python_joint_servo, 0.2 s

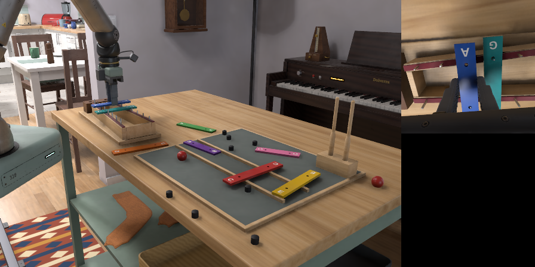R joints -61 25 17 113 -10 43 35, 160 449 881, 0 0 -100, 76 -65 0, 27. Torso joints 463. Base. Camera 776 -670 1186, -24 91 -32, 97 26 0
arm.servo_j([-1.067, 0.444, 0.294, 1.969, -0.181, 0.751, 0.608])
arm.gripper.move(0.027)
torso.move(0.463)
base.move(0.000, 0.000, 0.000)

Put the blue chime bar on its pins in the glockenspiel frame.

arm.servo_j([-1.071, 0.452, 0.291, 1.975, -0.185, 0.737, 0.615])
arm.gripper.move(0.000)
base.move(0.000, 0.000, 0.001)
